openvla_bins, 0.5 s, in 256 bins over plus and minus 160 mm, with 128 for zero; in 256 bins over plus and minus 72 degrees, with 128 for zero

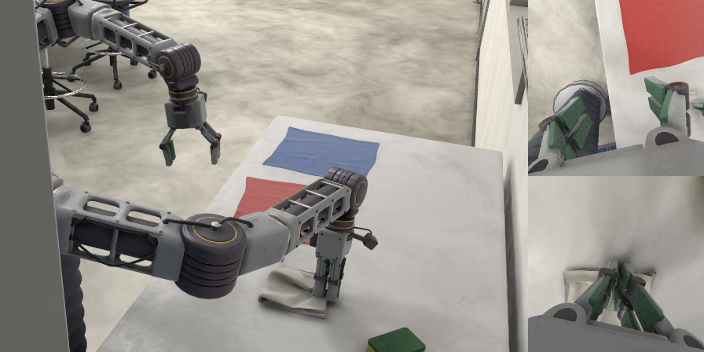R 132 240 1441, -12 94 33, -38 27 -89, 7. L -165 -42 1590, 9 89 44, 99 -3 -14, 95. Camera 889, 5 -89 -46

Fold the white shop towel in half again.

128 121 124 143 132 122 17 128 128 128 128 128 128 217
